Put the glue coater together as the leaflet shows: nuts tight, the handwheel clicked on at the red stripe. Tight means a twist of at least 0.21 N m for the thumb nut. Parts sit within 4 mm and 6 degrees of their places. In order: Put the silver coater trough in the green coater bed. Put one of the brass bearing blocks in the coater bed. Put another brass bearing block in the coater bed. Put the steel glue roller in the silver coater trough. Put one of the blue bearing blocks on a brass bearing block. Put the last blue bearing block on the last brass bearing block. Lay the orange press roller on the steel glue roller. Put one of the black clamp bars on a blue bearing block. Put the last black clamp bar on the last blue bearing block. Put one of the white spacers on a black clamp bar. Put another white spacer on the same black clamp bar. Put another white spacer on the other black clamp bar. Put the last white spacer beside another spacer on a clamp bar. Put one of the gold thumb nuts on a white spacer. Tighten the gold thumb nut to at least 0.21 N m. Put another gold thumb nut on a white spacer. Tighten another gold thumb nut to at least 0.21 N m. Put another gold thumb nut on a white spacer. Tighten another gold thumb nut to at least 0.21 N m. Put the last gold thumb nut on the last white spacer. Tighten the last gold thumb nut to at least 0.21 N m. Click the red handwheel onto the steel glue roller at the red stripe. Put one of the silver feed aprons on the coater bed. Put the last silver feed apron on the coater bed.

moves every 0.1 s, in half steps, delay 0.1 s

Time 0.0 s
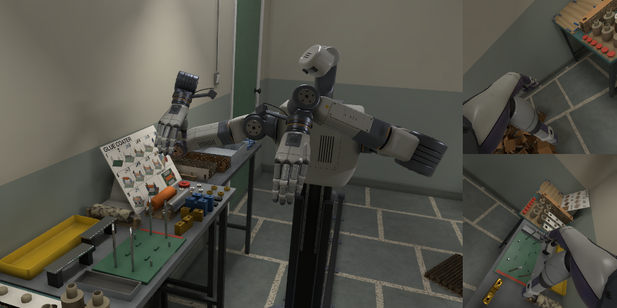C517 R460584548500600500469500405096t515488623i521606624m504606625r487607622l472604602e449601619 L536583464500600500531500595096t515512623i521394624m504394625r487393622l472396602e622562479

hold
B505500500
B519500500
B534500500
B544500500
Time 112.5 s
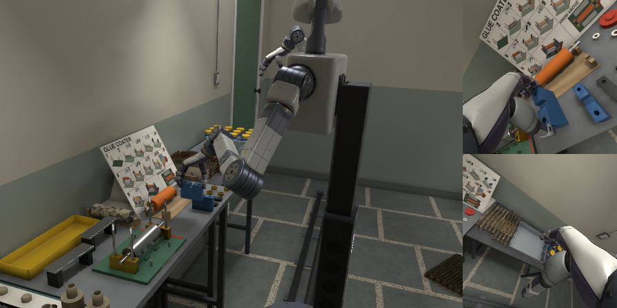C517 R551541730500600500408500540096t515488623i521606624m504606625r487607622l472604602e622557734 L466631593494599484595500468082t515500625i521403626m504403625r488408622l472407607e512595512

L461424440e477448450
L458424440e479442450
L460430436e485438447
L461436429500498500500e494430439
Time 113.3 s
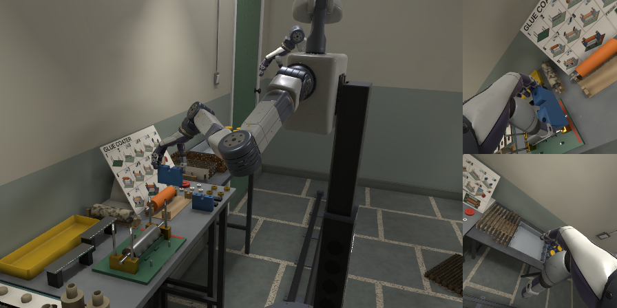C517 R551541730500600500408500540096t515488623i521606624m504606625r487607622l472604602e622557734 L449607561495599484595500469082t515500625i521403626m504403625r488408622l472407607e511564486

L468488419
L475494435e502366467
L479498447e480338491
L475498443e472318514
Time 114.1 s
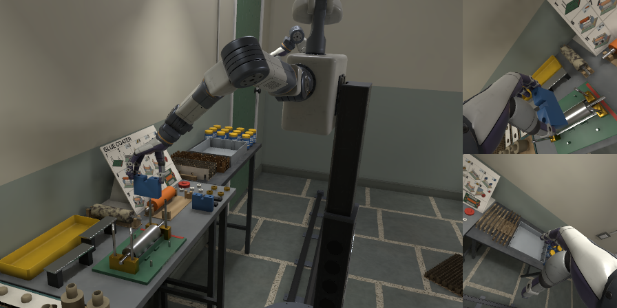C517 R551541731500600500408500540096t515488623i521606624m504606625r487607622l472604602e622557734 L437606528495599484595500469082t515500625i521403626m504403625r488408622l472407607e511507483

L469498405e501460513
L470500412e496468516
L471498419499498501500e488472520
L477500428e483478520
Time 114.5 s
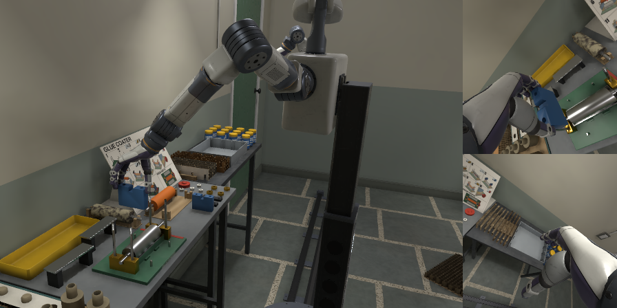C517 R551541730500600500408500540096t515488623i521606624m504606625r487607622l472604602e622557734 L431606509494599484595500469082t515500625i521403626m504403625r488408622l472407607e510500486

L481506438e481490515
L486516452e484508507
L490524467e490522496
L496528484e496528490
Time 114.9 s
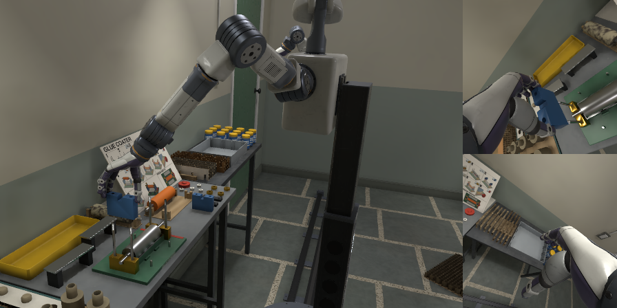C517 R551541730500600500408500540096t515488623i521606624m504606625r487607622l472604602e622557734 L427609498494598483595500470082t515500625i521403626m504403625r488408622l472407607e507500488

L499524496e500526489
L501514501e503520492
L501504501e503508494
Le501502499
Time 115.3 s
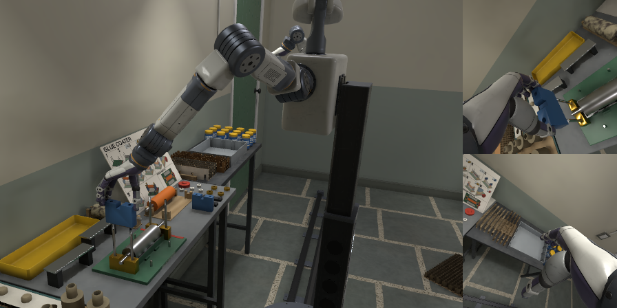C517 R551541730500600500408500540096t515488623i521606624m504606625r487607622l472604602e622557734 L427612498494598483595500470082t515500625i521403626m504403625r488408622l472407607e507504487

hold
hold
hold
L499502501501500499500
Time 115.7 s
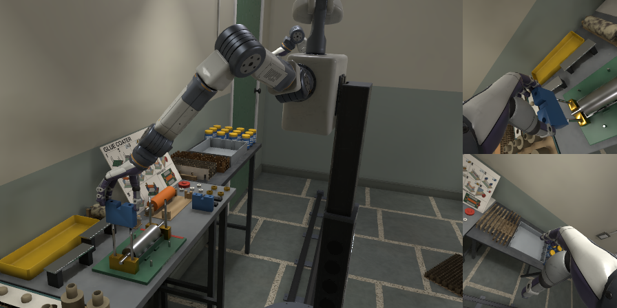C517 R551541730500600500408500540096t515488623i521606624m504606625r487607622l472604602e622557734 L427612498494598483595500470082t515500625i521403626m504403625r488408622l472407607e507504486

L499504501t501468499i498520501m500514500
L500508500501500499500
L500508500
L501510501
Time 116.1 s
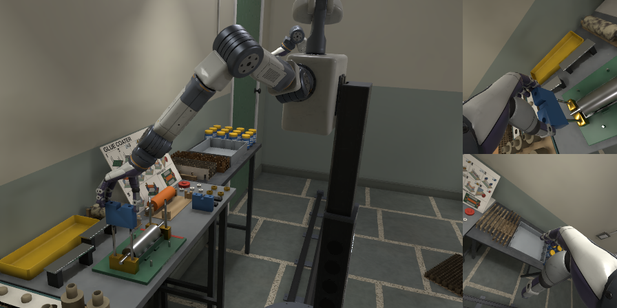C517 R551541730500600500408500540096t515488623i521606624m504606625r487607622l472604602e622557734 L427614498495599484595500470082t515500625i520403626m504403625r488408622l472407607e505505487

L501510501
L501510501
L500510500
L500510500
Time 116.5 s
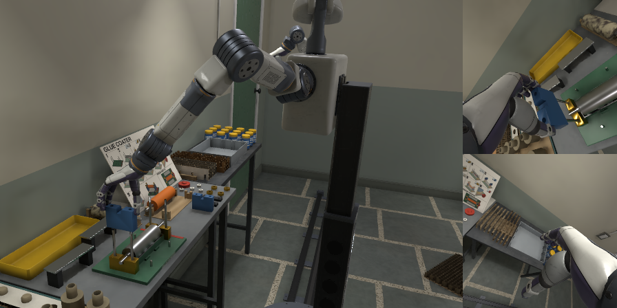C517 R551541730500600500408500540096t515488623i521606624m504606625r487607622l472604602e622557734 L427617498495599484595500470082t515500625i520403626m504403625r488408622l472407607e506508486

L500512500
L500512500
L503510500
L503510500
